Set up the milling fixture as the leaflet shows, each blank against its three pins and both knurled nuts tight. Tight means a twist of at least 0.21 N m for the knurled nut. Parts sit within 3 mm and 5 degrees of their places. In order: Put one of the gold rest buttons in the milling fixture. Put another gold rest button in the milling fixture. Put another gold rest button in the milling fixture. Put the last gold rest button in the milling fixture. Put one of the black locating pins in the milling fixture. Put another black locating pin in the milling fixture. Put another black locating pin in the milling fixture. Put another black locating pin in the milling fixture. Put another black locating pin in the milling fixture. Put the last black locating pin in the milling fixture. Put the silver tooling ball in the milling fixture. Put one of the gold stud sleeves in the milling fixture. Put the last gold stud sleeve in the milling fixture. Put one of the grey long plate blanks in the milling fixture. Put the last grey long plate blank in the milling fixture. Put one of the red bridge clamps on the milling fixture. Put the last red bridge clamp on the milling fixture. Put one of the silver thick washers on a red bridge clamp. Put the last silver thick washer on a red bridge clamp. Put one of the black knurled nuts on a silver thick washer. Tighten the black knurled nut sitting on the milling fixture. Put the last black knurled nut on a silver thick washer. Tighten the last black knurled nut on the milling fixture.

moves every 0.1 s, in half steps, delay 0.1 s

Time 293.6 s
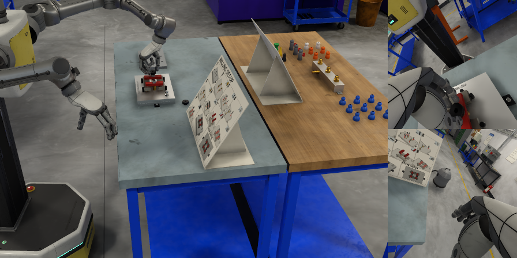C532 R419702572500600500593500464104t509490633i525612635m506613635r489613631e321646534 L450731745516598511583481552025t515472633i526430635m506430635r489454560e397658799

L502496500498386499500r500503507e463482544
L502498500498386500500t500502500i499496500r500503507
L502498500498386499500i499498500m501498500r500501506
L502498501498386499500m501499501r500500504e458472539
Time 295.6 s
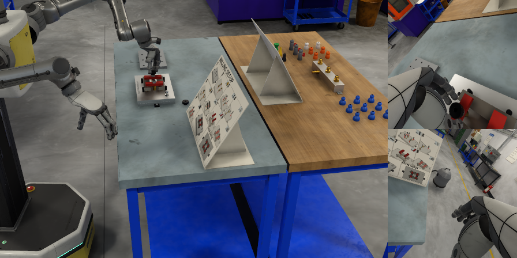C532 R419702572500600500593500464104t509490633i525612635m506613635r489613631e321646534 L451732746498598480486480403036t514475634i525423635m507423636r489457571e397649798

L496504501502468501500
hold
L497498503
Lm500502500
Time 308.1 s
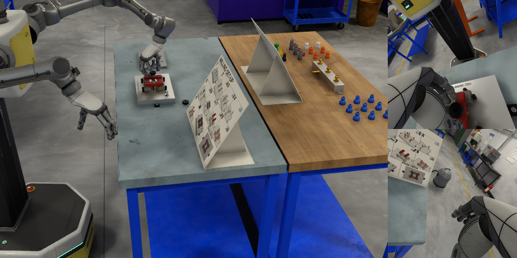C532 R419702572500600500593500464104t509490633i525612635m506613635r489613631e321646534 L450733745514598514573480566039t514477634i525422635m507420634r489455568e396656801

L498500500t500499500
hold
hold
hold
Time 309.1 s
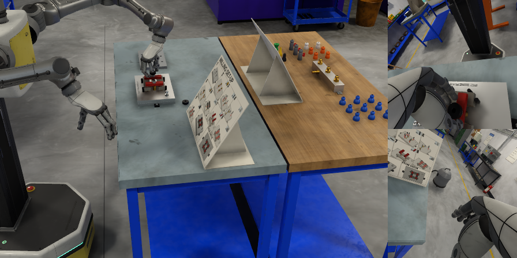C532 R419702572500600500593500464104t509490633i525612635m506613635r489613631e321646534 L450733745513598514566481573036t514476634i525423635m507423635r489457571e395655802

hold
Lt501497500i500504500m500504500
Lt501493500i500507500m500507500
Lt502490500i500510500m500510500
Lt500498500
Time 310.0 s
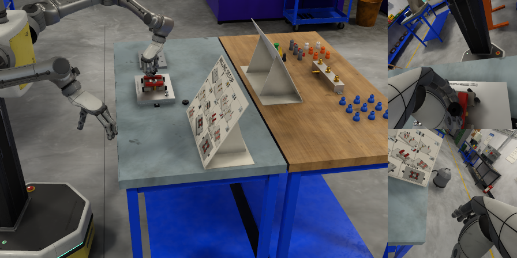C532 R419702572500600500593500464104t509490633i525612635m506613635r489613631e321646534 L450733745513598514566481573021t515469634i525432634m507431634r489457568e395655802

L494498501500532500500t504465486i498515495m499516494r500500497
L492498502500578500500t504466487r500500497e525512467
L493498504500608500500t504466486r500500497e534512455
L493498506502616500500t504465485i498516494m500513494r500499497e529508458
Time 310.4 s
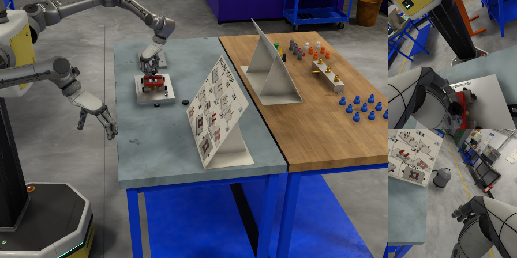C532 R419702572500600500593500464104t509490633i525612635m506613635r489613631e321646534 L450733745518598506591481537019t515469634i525432635m506435634r489457565e399657797

L494496508502618500500t504465485m500510495r500499497e524504463
L494496510502618500500t503465485e516502473
L495496514502584500500t503466486i497519494m501506497r500499498
L495496514502538500500t503467486i497521493m501504498
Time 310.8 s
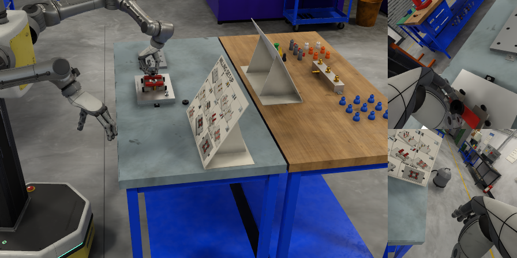C532 R419702571500600500593500464104t509490633i525612635m506613635r489613631e320646534 L450733744517598492591481464015t516467633i525430635m506441632r489455562e402657792

Lt503466486i497523492m501503499r500499499
L499498515t503465485i498523492r499498499
Lt502469488i499521493
Lt501485496i500510498m500501500r500501500
Lt500501500i499500500m499500500
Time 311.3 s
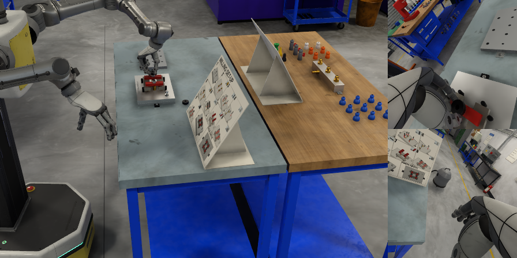C532 R419702571500600500593500464104t509490633i525612635m506613635r489613631e321646534 L449733744517598491590481461015t516467634i525430635m506442632r489453560e402657792

Li499499500m500499500
Lt500500499m500498499
Li500499500m501497500
Lt500500499i500498499m501496500
Lt499504500i500494500m501490502r500500502
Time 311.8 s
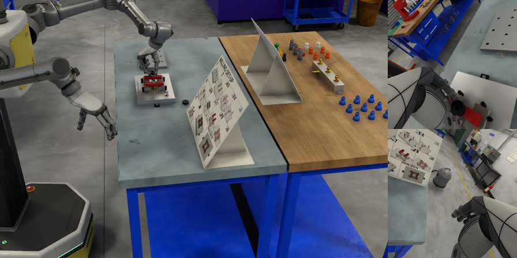C532 R419702571500600500593500464104t509490633i525612635m506613635r489613631e321646534 L449733744517598491590481460019t515470634i524428636m506441631r489455561e402657792

L499498515502500500500t499507500i501491500m501481503r500501506
Li501494501m502478504r500501507
Lt500503500i501498500m501487502r500501506
L498498500t500500501i501502500m500498501r500500505
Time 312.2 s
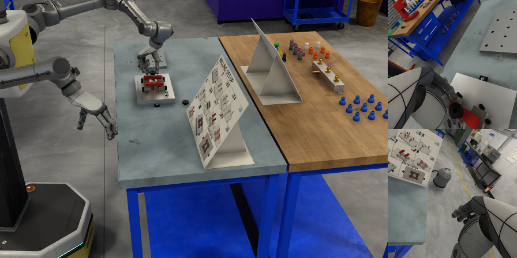C532 R419702572500600500594500465104t509490633i525612635m506613635r489613631e321646534 L450733746517598492590481460040t514476633i525420636m507421635r489456567e401657793

Lm500503501r500500503
L498482499i500502500r500500502
L498464500
L510448491500490500500
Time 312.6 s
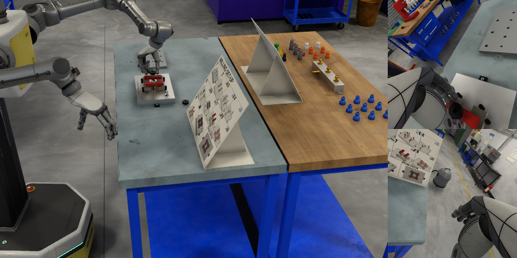C532 R419702572500600500593500464104t509490633i525612635m506613635r489613631e321646534 L450730745517598492590481460037t514476634i526422636m507422636r489456571e401656793

L527442475500476500500
L539452459501454504500
L544474454501434506500e531496435
L545488456499422506500e526502440
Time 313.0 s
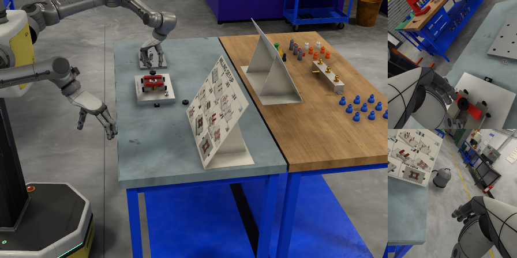C532 R419702572500600500593500464104t509490633i525612635m506613635r489613631e321646534 L456720739516599497597483483037t514476634i525423636m507423636r489456571e406653783

L540492461499418504500e523508451
L535496467499418504500e514514466
L534498469497418503500e511510477
L534502469495418503500e507510486
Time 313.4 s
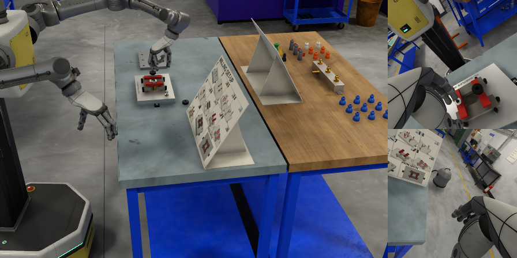C532 R419702572500600500593500464104t509490633i525612635m506613635r489613631e321646534 L464719731511599506591488540037t514476634i525423636m507423636r489456571e409654775

L534502469495418503500e503508495
L532504472495418503500e498506507
L531506474494420501500e494500516
L531508474494418499500e490498525
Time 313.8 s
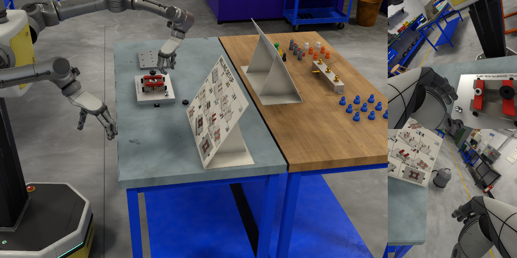C532 R419702572500600500593500464104t509490633i525612635m506613635r489613631e321646534 L472720724503600508553492584037t514476634i525423636m507423636r489456571e409654776

L531508474493418498500e488490528
L529512474493418498500e488484526
L529514474491418498500e487478522
L528518472491418496500e490470511
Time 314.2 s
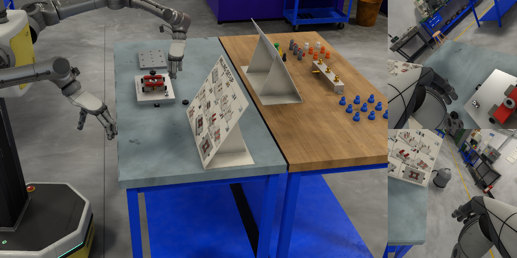C532 R419702572500600500593500464104t509490633i525612635m506613635r489613631e321646534 L478723718498600505496495600037t514476634i525423636m507423636r489456571e406650781

L530520472492420494500e494456491
L526526471494422493500e500436459
L524534471496426493500e506416414
L519534477496438493500e508416381
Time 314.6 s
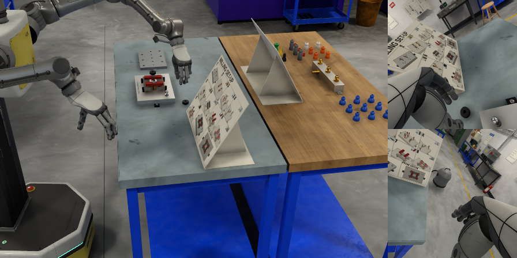C532 R419702572500600500593500464104t509490633i525612635m506613635r489613631e321646534 L485728711499600500442499581037t514476634i525423636m507423636r489456571e406637772

L511528485497458495500
L505524495499472496500
L504526499499478496500
L508526500499478496500
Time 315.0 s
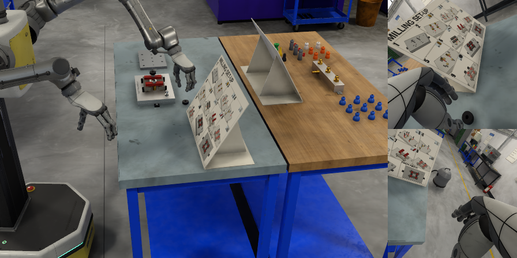C532 R419702572500600500593500464104t509490633i525612635m506613635r489613631e321646534 L488734708501600498421502561037t514476634i525423636m507423636r489456571e407627750

L506526499501480496500
L501534496501488498500
L495540497
L497530503
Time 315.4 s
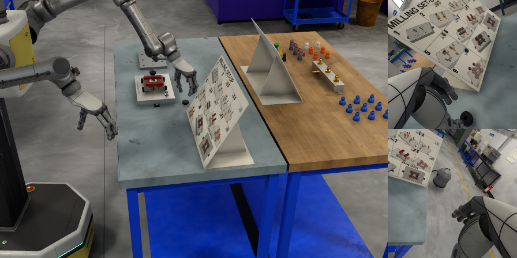C532 R419702571500600500593500464104t509490633i525612635m506613635r489613631e321646534 L490741706503600497414504551037t514476634i525423636m507423636r489456571e408630738

L497512505
hold
hold
hold
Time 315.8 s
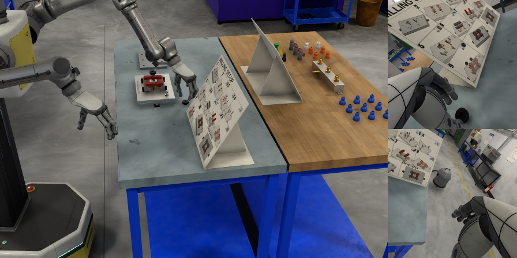C532 R419702572500600500593500464104t509490633i525612635m506613635r489613631e321646534 L490744707503600498414504551037t514476634i525423636m507423636r489456571e408631737

hold
L499510502t500502500i500498500m500498500
L499520502
L499526502i500498500
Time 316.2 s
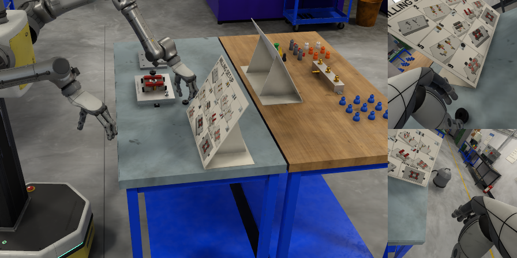C532 R419702572500600500593500464104t509490633i525612635m506613635r489613631e321646534 L490745707503600498414503551039t514477634i525422636m507422636r489456571e409633737

L499526502
L499524502
L498516500
hold
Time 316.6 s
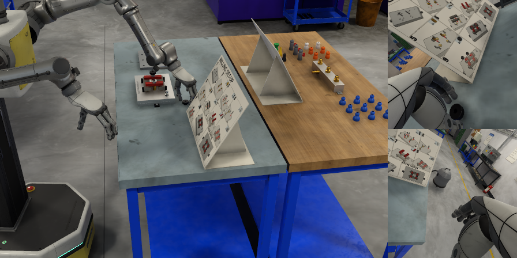C532 R419702572500600500593500464104t509490633i525612635m506613635r489613631e321646534 L490750707503600498414503552041t514478634i525421636m507421636r489456571e410637736

hold
L497498503
hold
Lt501497500i500502500m500503500
Lt501494500i500505500m500506500
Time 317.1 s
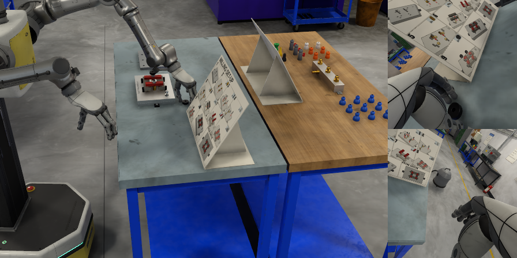C532 R419702572500600500593500464104t509490633i525612635m506613635r489613631e321646534 L490751707503600498414503551041t514478634i525421636m507421636r489456571e410637736

Lt501494500i500505500
Lt501495500i500505500m500506500
Lt501495500i500506500m500506500
Lt501495500i500506500m500506500
